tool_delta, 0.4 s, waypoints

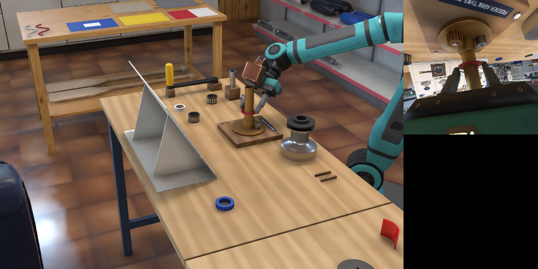R 157 729 1577, -50 60 -62, 78 0 -62, 51. Camera 1648, -1 47 88, 100 2 0

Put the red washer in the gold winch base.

R512499507501486500490
